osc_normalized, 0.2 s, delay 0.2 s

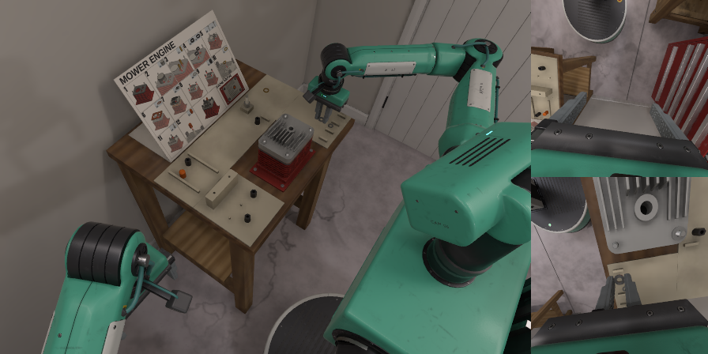R 459 -420 137, 0 0 -100, 100 0 0, 17. L 420 298 329, 0 0 -100, 0 100 0, 110. Base. Camera 181 337 971, 29 -47 -83, -82 -58 4

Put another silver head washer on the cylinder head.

[0.004, 0.100, 0.010, 0.000, 0.000, 0.000, 1.00, 0.000, 0.002, -0.001, 0.000, 0.000, 0.000, -1.00, 0.000, 0.000, 0.000]
